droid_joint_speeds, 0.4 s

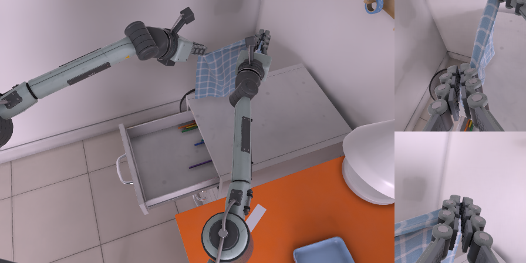R joints 95 1 -103 21 -143 14 68, 997 -78 379, 99 12 -9, 12 -99 0, 3. L joints 115 15 -110 52 -85 48 29, 864 61 388, 75 -19 -64, -23 -97 1, 3. Torso joints 159. Camera 296 -208 962, 48 24 -85, 43 -90 -1

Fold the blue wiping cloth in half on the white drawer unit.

[0.00, 0.00, 0.00, 0.00, 0.00, 0.00, 0.00, 0.95, 0.00, 0.00, 0.00, 0.00, 0.00, 0.00, 0.00, 0.96, 0.000]
